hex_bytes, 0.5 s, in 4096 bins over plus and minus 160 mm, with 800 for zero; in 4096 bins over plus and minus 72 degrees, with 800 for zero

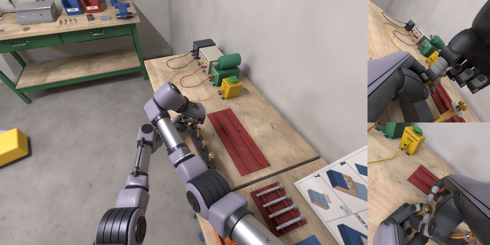R 43 562 453, -1 100 0, 94 1 35, 13, tips 15 27 109, 23 66 110, 5 43 72, -11 40 65, -27 39 58. L 51 587 453, 99 15 2, 2 0 -100, 0, tips 15 -44 123, 21 -52 124, 5 -51 123, -12 -43 55, -28 -40 51. Base. Head -16 52. Camera 1457, 0 78 62, 100 0 0

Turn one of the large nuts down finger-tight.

8198227EC7FF7FF1DBE1D8008008008027F37FF80080080080280280C8037F780D800800800800800800FFF800800800800800800800800800800800800800800800800800800800800
